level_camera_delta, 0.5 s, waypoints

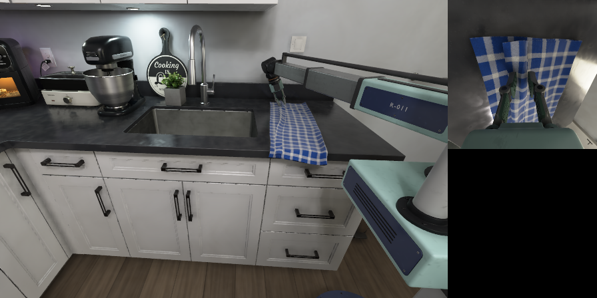R 348 376 1222, 42 91 -3, 90 -42 -10, 22. Base. Camera 1314, 0 50 87, 100 -1 0

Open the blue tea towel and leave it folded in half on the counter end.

R496477501504500544501 B500500500
